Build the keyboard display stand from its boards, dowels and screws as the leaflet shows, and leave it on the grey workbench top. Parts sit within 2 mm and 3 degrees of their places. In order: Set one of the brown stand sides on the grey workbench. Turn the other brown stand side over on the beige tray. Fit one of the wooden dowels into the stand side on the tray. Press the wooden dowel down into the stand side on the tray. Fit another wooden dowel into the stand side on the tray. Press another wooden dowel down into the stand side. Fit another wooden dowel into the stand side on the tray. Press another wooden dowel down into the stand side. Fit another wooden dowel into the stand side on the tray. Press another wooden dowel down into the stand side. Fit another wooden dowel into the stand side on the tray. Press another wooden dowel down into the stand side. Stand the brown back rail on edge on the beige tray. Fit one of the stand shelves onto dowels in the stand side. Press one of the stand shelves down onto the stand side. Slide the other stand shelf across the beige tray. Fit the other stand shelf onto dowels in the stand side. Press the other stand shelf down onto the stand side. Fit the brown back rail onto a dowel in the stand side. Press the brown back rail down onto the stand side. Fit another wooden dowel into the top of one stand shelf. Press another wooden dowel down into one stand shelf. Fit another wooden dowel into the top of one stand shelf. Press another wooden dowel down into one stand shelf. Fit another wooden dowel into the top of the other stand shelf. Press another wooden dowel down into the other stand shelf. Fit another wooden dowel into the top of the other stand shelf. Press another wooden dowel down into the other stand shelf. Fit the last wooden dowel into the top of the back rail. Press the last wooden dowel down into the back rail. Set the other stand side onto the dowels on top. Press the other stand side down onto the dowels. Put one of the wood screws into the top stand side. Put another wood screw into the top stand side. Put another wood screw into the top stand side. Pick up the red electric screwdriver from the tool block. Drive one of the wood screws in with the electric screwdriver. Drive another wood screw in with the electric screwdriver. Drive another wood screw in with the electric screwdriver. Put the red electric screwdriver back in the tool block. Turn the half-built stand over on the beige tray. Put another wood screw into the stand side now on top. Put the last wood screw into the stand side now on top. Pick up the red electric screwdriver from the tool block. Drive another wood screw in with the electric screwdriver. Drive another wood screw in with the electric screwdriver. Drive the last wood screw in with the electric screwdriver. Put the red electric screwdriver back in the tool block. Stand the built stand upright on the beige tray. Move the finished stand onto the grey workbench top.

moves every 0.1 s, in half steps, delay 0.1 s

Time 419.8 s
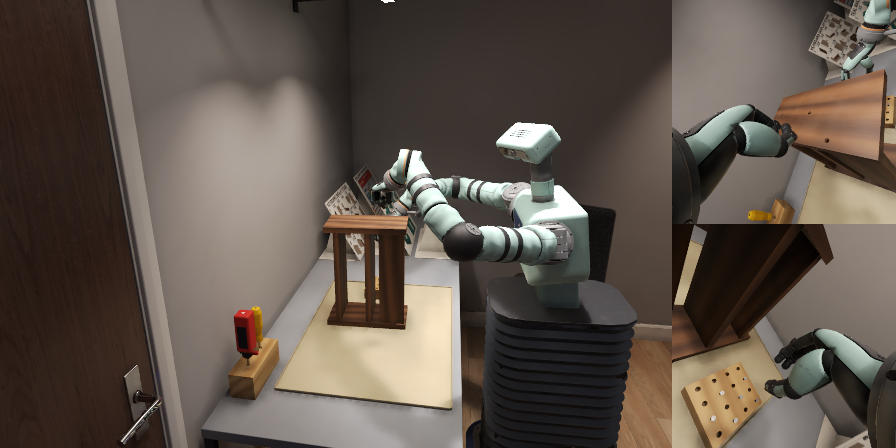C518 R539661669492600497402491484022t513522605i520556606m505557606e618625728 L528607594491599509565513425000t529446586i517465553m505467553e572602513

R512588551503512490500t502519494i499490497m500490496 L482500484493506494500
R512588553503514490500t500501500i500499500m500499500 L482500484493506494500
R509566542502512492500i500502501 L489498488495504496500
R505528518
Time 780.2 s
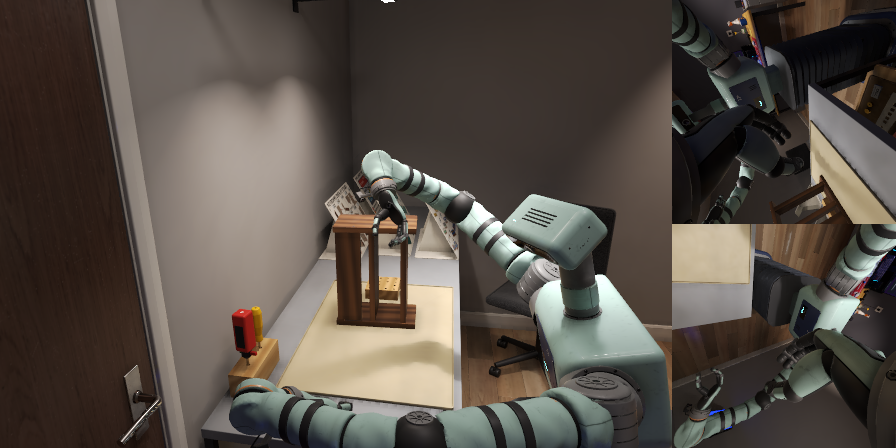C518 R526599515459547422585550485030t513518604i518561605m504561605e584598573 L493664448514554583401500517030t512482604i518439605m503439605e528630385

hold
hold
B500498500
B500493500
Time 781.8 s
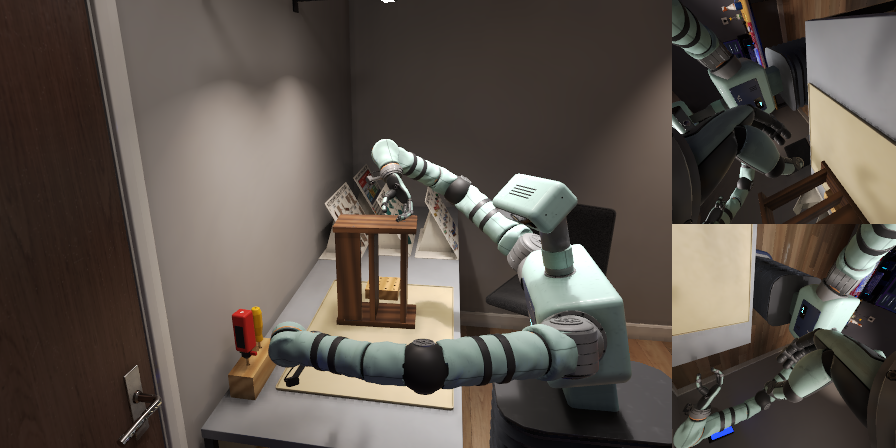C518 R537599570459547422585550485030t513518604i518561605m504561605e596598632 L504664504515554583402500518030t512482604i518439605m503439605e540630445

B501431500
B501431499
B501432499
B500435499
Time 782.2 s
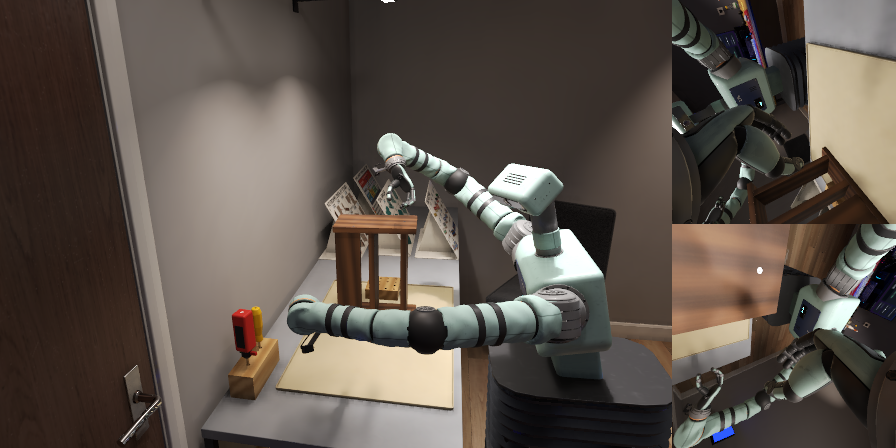C518 R542599597459547422585550485030t513518604i518561605m504561605e601598655 L509664531515554583402500518030t512482604i518439605m503439605e544630468

B500438500
B501442500
B501447499
B500452499
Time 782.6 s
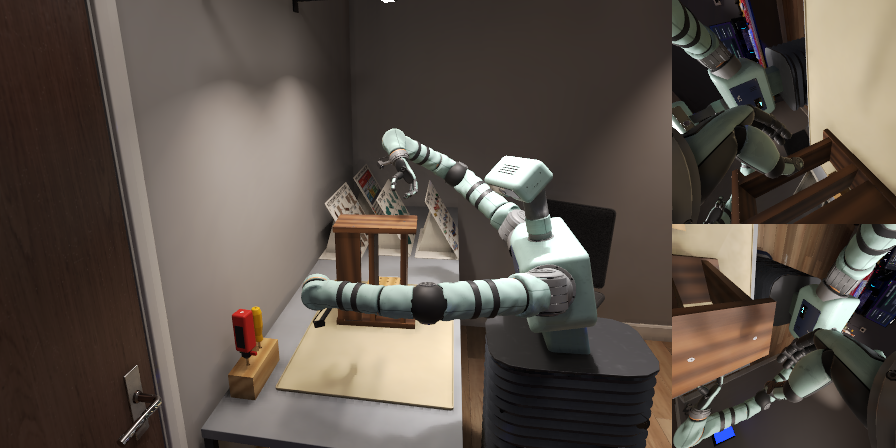C518 R548599628458547422585550484030t513518604i518561605m504561605e608598688 L515664562515554583402500518030t512482604i518439605m503439605e550630501

B500458500
B500465500
B500472500
B500479500
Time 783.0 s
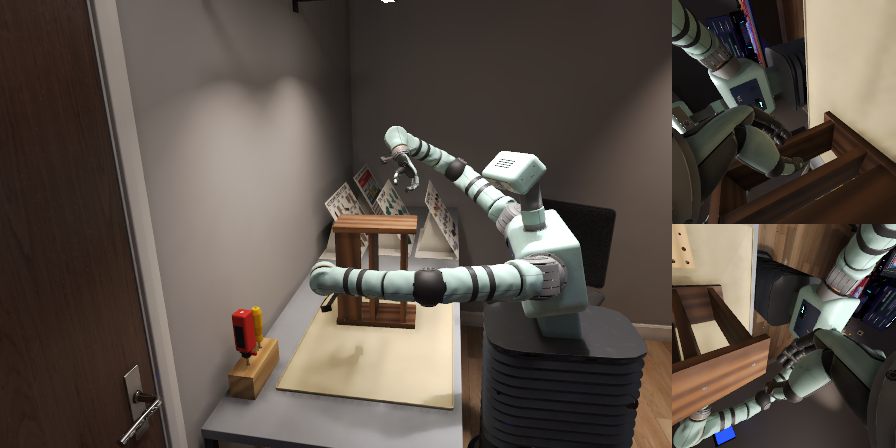C518 R552599645458547422585550484030t513518604i518561605m504561605e610598701 L518664578515554583402500518030t512482604i518439605m503439605e553630514

B501487500
B501494500
hold
hold
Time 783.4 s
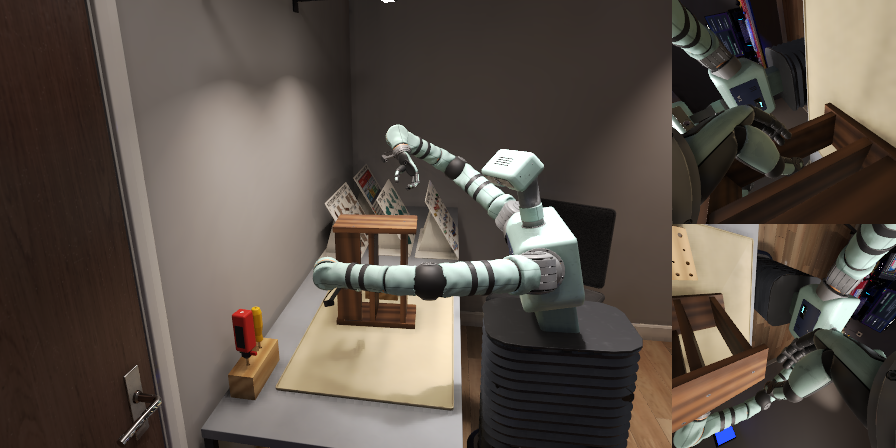C518 R553599651458547422585550484030t513518604i518561605m504561605e611598707 L519664584515554583402500518030t512482604i518439605m503439605e554630521

hold
hold
hold
hold
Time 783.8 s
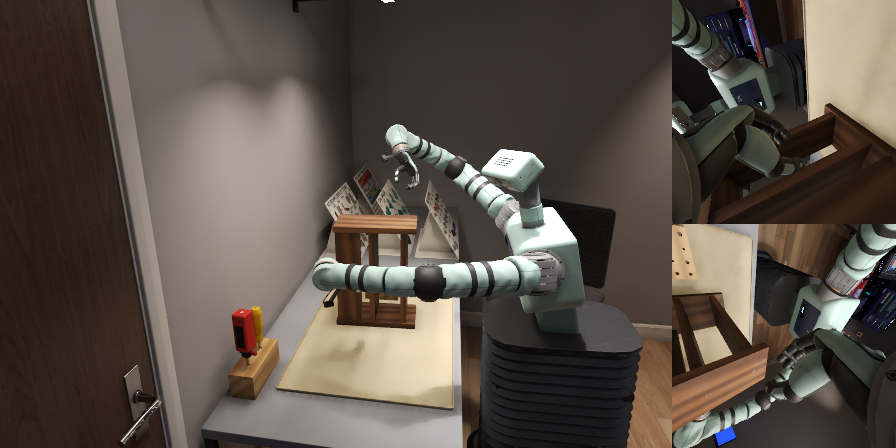C518 R553599650458547422585550484030t513518604i518561605m504561605e612598708 L519664583515554583402500518030t512482604i518439605m503439605e554630521

L504498499
hold
hold
R491536504498500491500i500499500 L505496504
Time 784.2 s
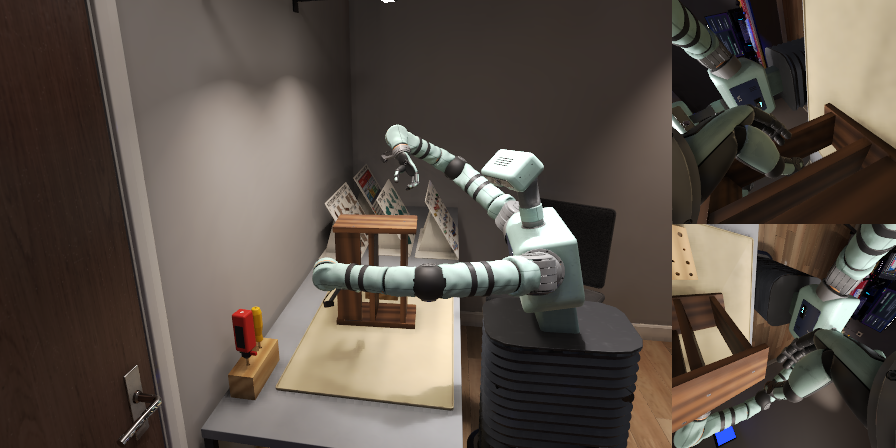C518 R553599650458547422585550484030t513518604i518561605m504561605e612598707 L519664583515554583402500518030t512482604i518439605m503439605e554630520

R478576512496500484500 L505498510t500499500
R472590519497500482500 L503500511m500501500
R474590524497500482500 L503498511
R478586525499500483500t500501500 L505496510500498500500i500501500
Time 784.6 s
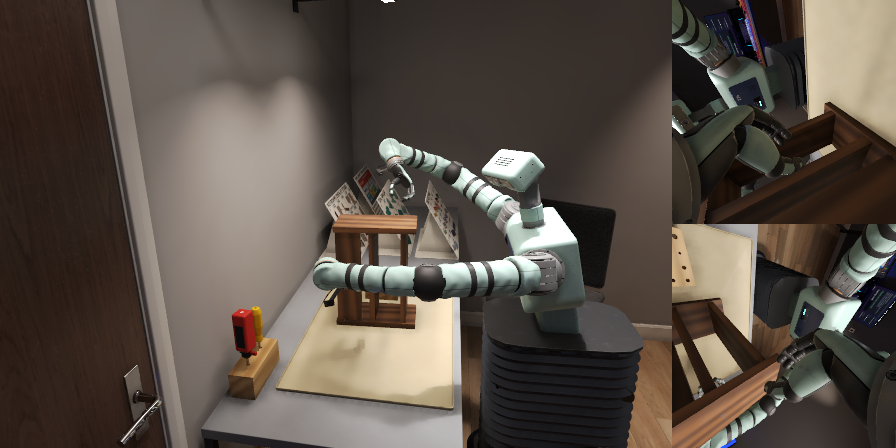C518 R547615653464550421591539483030t513518604i518560605m504561605e608607709 L519664585515554583402500518029t512481604i518439605m503440605e554631522

R478586525499500483500 L508496509
R477586522496500484500 L508496509
R475586522496500484500m500499500 L505498510
R474588517499500483500t500504500i500496500m500498500 L505498510
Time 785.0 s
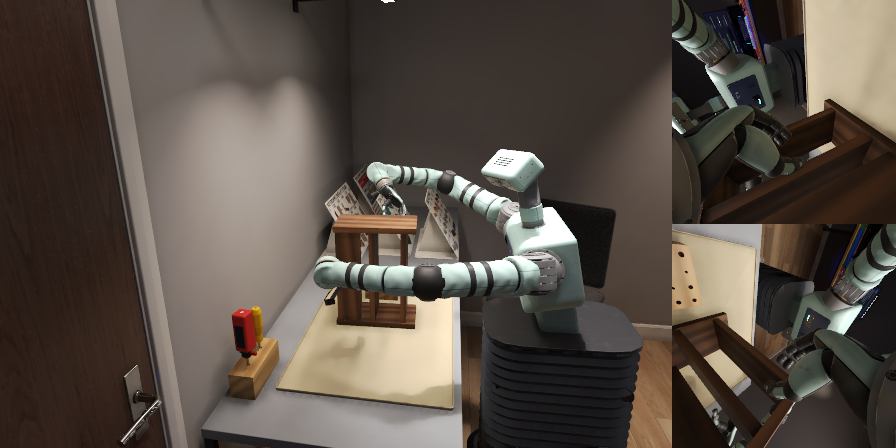C518 R542635659471552419595526483029t513519604i518560605m504561605e602616709 L520664588515554583402500517028t512481604i518440605m503440605e554631522

R473588507499500481500t500500501i500499500m500499500 L505498510
R472586490498500479500 L506498508
R470580473498500479500t500498500i500502500 L506496508
R471564450497500480500 L505496510
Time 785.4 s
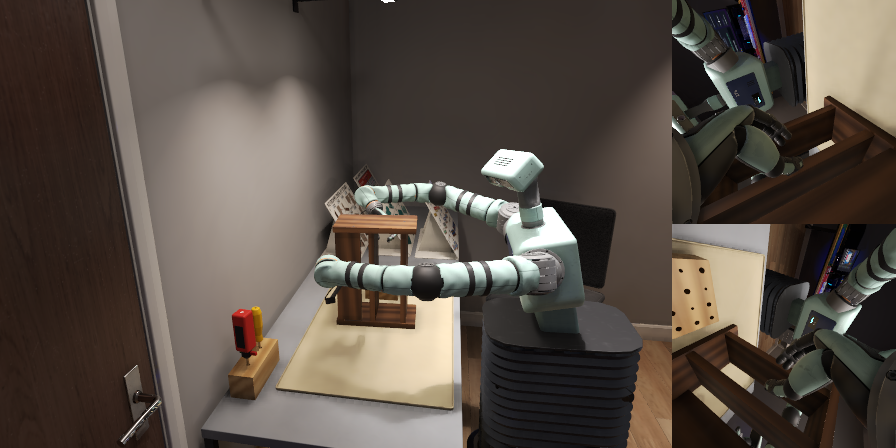C518 R536653660479554418598513483027t513519605i518558605m504559605e595624703 L520664590515554583402500517028t512481604i518440605m503440605e554631523

R475544435497500482500 L507498512
R485520437 L509498526
R494504450501502498500 L513496535
R501498475 L511494526
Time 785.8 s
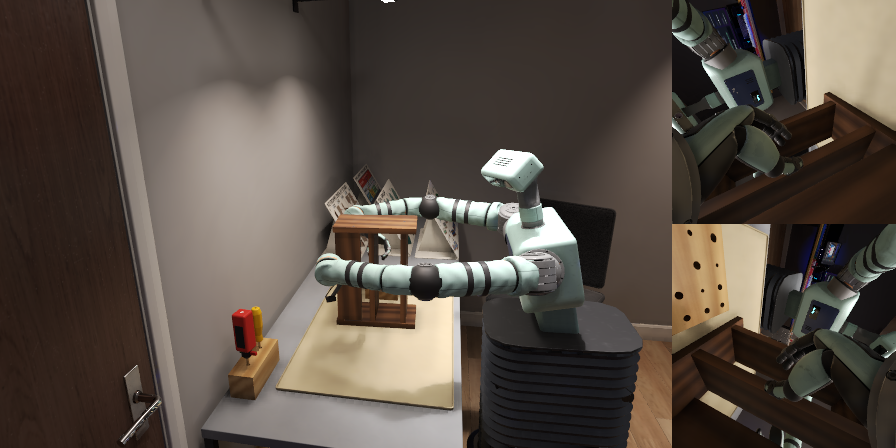C518 R530664646486554417599500484028t513519604i518560605m504559605e584632690 L521665595515554583402500517028t512481604i518440605m503440605e553632526

R506496493
hold
hold
hold
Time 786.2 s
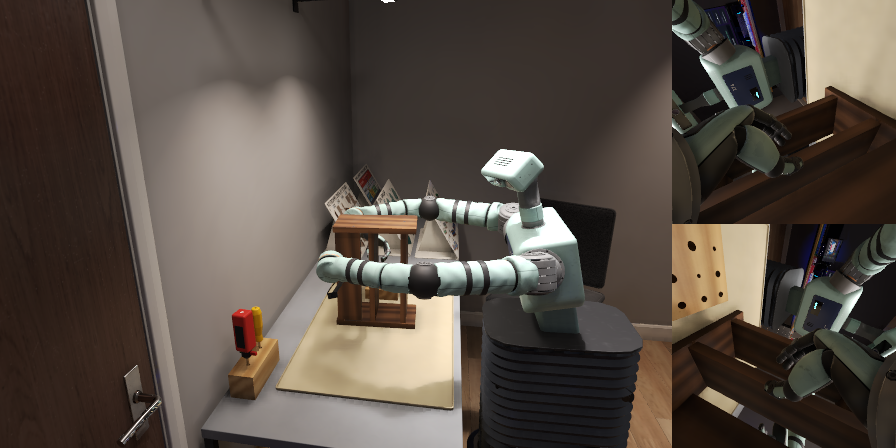C518 R530664645486554417599500483028t513519604i518560605m504559605e584632690 L522664597515554583402500517028t512481604i518440605m503440605e553632527

hold
L504498499
R506496500
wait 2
R504498485 L506496514
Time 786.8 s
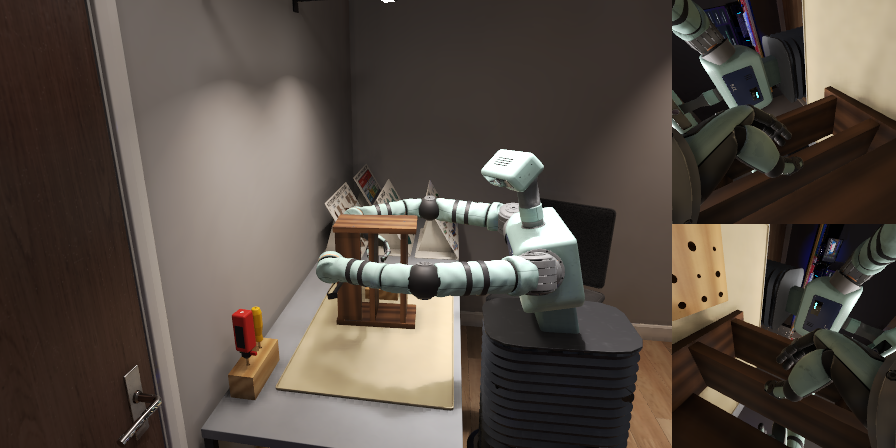C518 R529664645486554417599500483028t513519604i518560605m504559605e584632690 L521664597515554583402500517028t512481604i518440605m503440605e553632526

R504498472 L509496528
R503498470 L508496529
R502496471 L509496528
R501496473 L510496524
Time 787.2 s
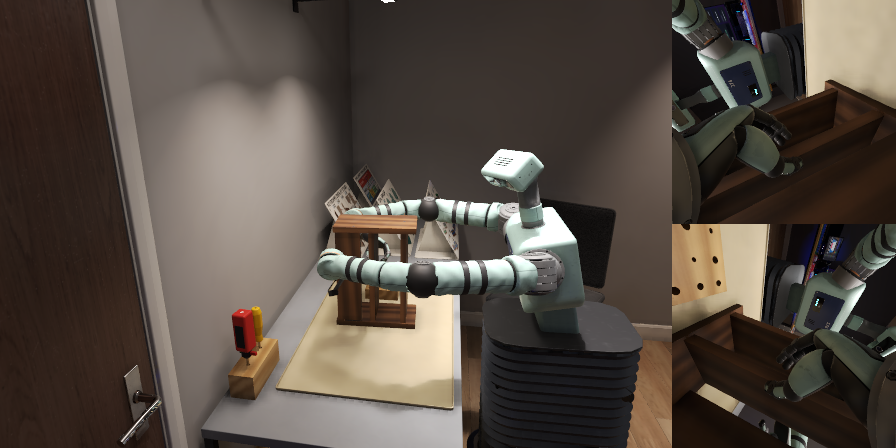C518 R529664639486555417599500483028t513519604i518560605m504559605e584633688 L522664602515554583402500517028t512481604i518440605m503440605e552632530

R501498475 L508496521
R501498475 L508496523
R502496478 L508496521
R504496487 L507498512
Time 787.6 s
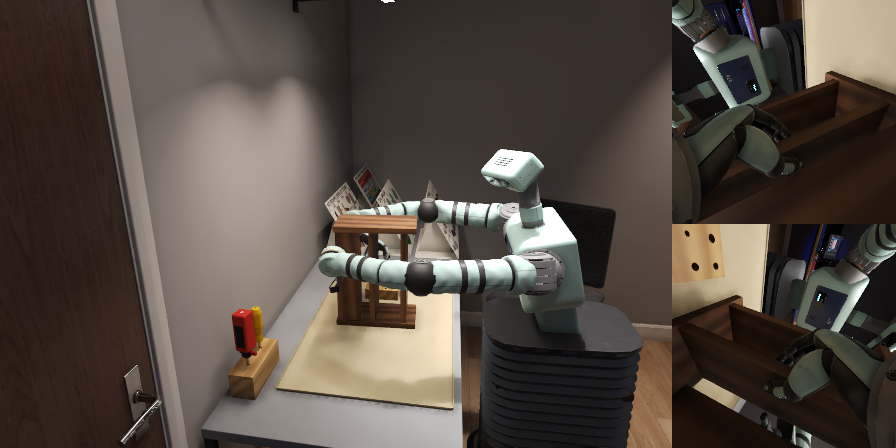C518 R528664633486555417599500483028t513519604i518560605m504559605e582633685 L523664608515554583402500517028t513480604i518440605m503440605e552633534

hold
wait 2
Lt500501500
Rt500503500i500497500m500497500 Lt500498500i500502500m500503500
Rt500505500i500494500m500495500 Lt500496500i500505500m500505500
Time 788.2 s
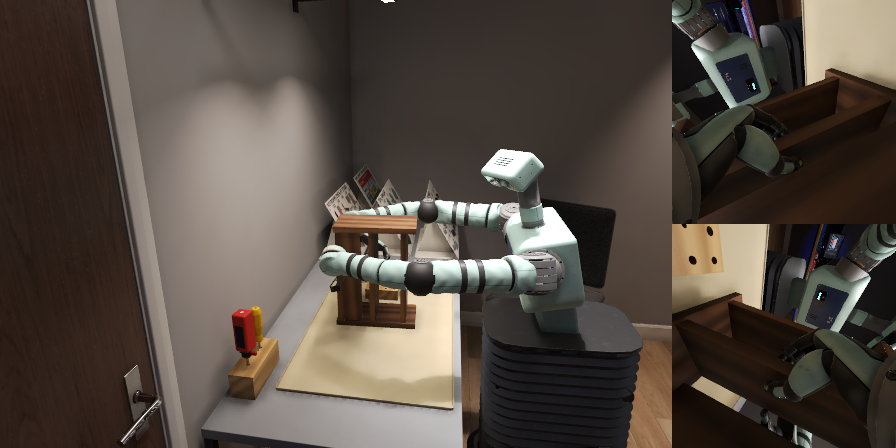C518 R528664633486554417599500483028t513519604i518560605m504559605e582633685 L523664608515554583401500517027t512480604i518440605m503440605e552633534

Rm500495500 Lm500505500
Rt500504500i500494500m500495500 Lt500496500i500505500m500505500
Rt500504500i500494500m500495500 Lt500497500i500505500m500505500
Ri500494500m500495500 Lt500497500i500505500m500501500
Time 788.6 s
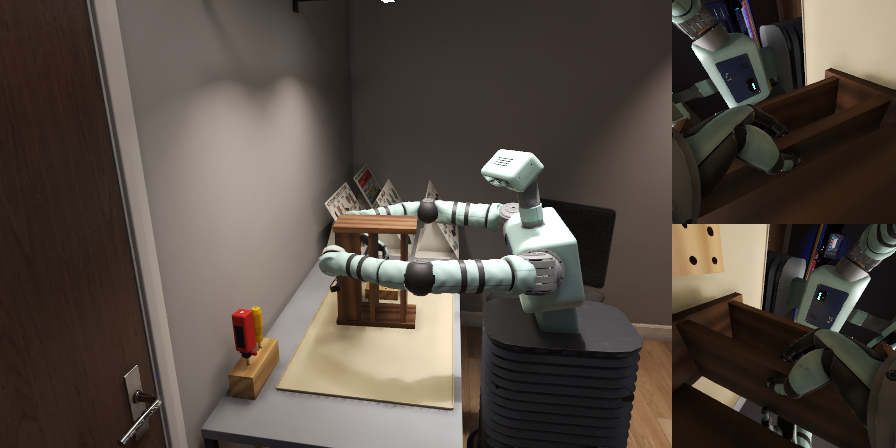C518 R528664633486554417599500483017t513524604i518553606m504554605e582633685 L523664608515554583402500517018t513476604i518446605m503446606e552633534

Rt499500500i500498500m500499500 L504496499t500496500i500499500
Rt502521492i499485494m500493497 Lt501490497i500507497m500505498
Rt505540477i498473484m500487492 Lt504470485i499521490m501513494
Rt509548463i498465476m501481489 Lt507456469i498533481m501519490
Lt508454464i498534478m501520489
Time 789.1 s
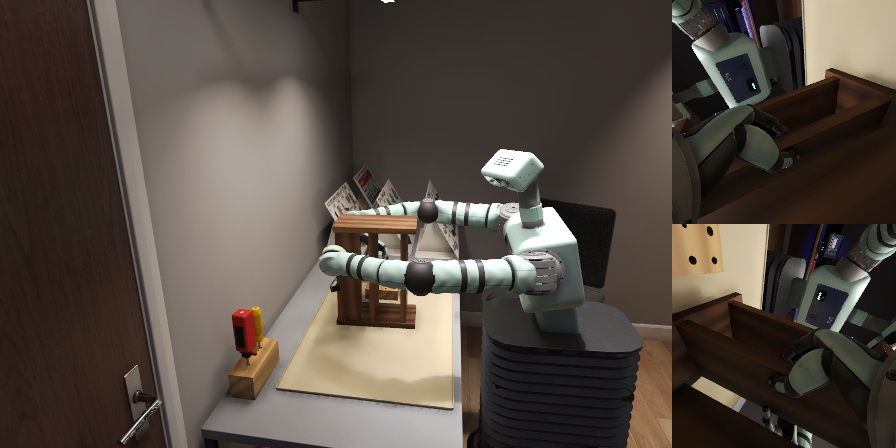C518 R528665633486554417599500483012t513527604i518550605m503551605e582633685 L523664608515554583402500517012t513473604i518448605m504448605e552633534

Rt509547463i498465476m502481489 Lt508454464i498534478m501520489
hold
hold
hold
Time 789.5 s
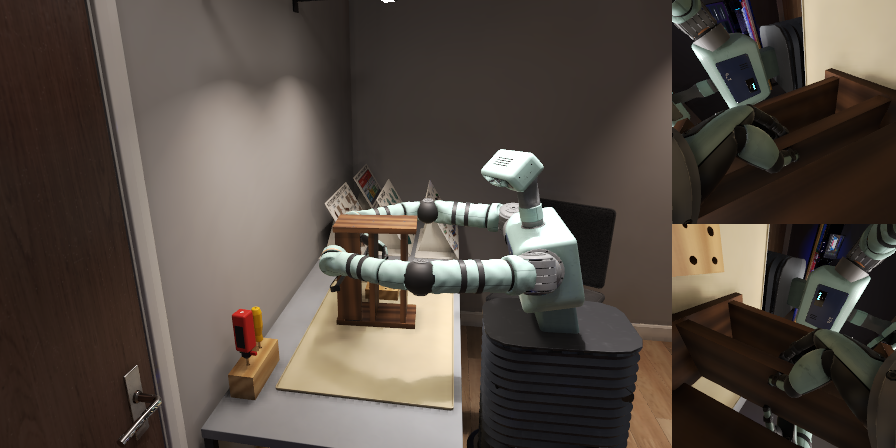C518 R528664633486554417599500483011t513527604i518550605m503551605e582633685 L523664608515554583402500518011t513472604i518448605m502448605e552633534

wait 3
L504494499
hold
hold
R511492499e500492500 L509490498
R517488499 L516486496
R521484498 L520482495
R526480495499500502500 L524478495499498502500
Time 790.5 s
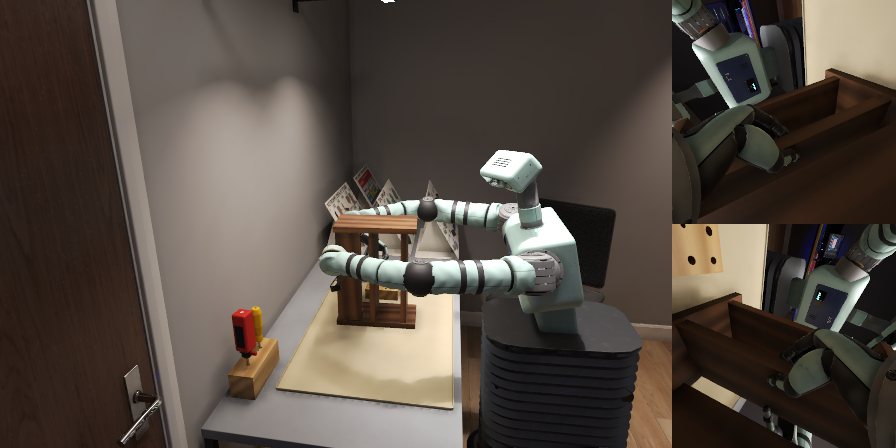C518 R528664633486555417599500483011t514527604i518550605m503551605e583632687 L524664608515554583402500517011t513472604i518449605m502448605e552633532

R530476496501500504500 L529476494501500504500
R530478496500500506500 L529476494503500505500
R528480496500500506500 L527474493503500505500
R528480496500500506500 L527474493502500507500
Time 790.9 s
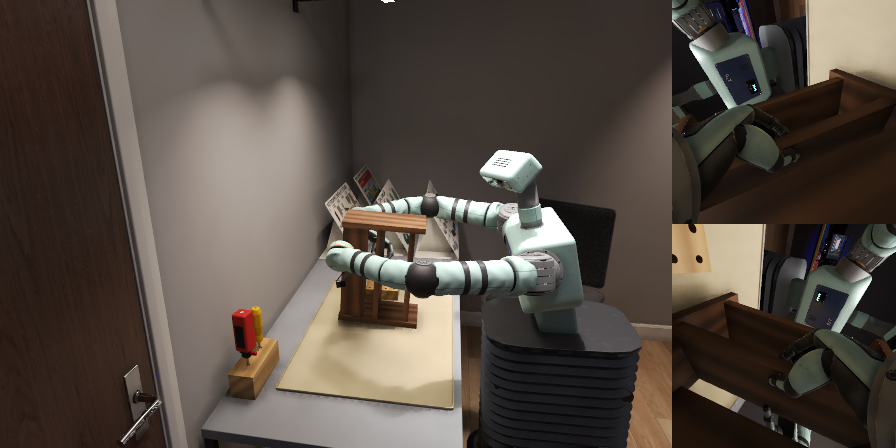C518 R533661632483555418598504483011t513527604i518550605m503551605e587629694 L529661608512554583402496517011t513472604i518449605m502448605e553630525

R530480496502500509500 L529476492502500509500
R533478495501500511500 L531478492501500511500
R526472497502500513500 L524472495502500513500
R519464499502500515500 L516466496504500516500
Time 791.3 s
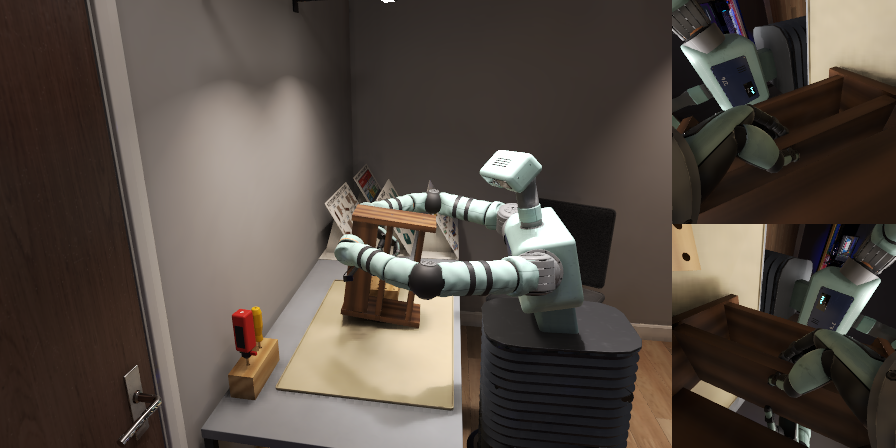C518 R539658631479554419598512483011t513527604i518550605m503551605e592627700 L534657607508554584402488517011t513472604i518449605m502448605e555627519

R513462499501498517500 L510464495504500516500m502521488e507476492
R508464500503500518500 L507464496504500516500
R508468500504500516500 L507464496504500516500
R508470500502500515500 L507468496503500518500
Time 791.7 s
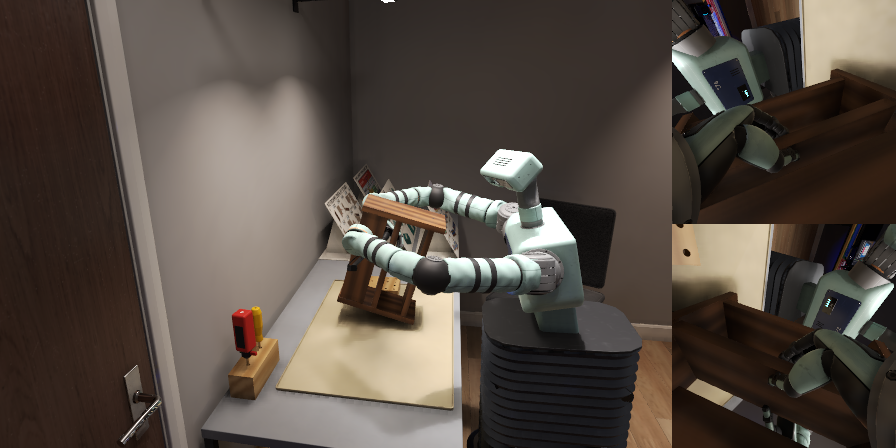C518 R540651631472553420595526483011t513527604i518550605m503551605e594622703 L535651606501553585405475517011t513472604i518449605m505448605e557622516

R509474498501500517500 L507474496503500518500
R508478500503500518500 L507478496503500518500
R508482500503500518500t509546464i498464476m501479488 L507480496503500518500
R508482500501500517500 L507480496502500515500
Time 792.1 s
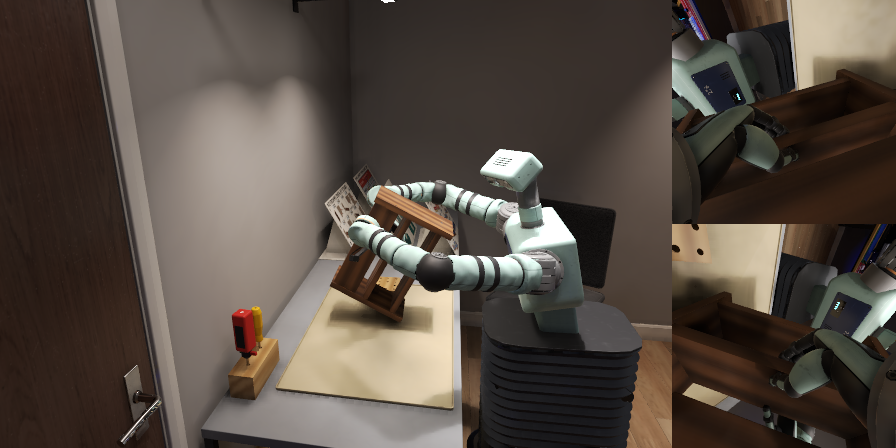C518 R540648631466551421591537484011t512528603i518550605m503552605e596620704 L535647606495550586409463516011t513471603i518449605m505447605e558620514

R508482500501500517500 L507482496502500515500
R508484500504500516500 L507482498504500516500
R508486500502500509500 L507486498502500509500
hold
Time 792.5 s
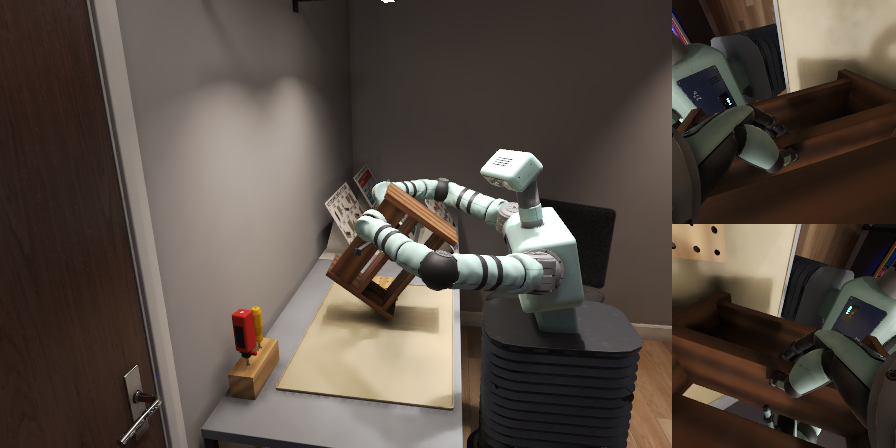C518 R540645631459547422585550485011t512528603i518551606m503553606e599618707 L536645606488547587415450515011t512471603i518448605m505446606e560618511

L505492497500500500500
R504494499t511545465i498464475m501477487
Lt510456465i498535477m499524486
hold
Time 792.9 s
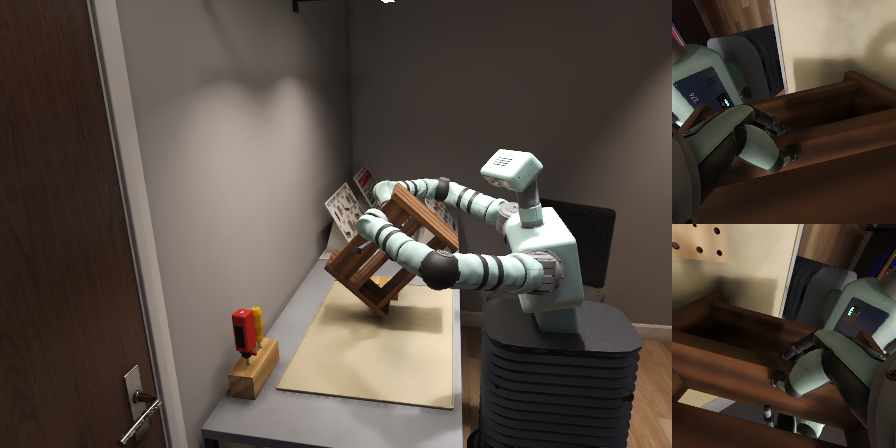C518 R540645631459547422585550485011t510529603i518551606m504554606e599619707 L536645606488547587415450515011t511470603i519448605m505446606e560618511

hold
hold
hold
hold
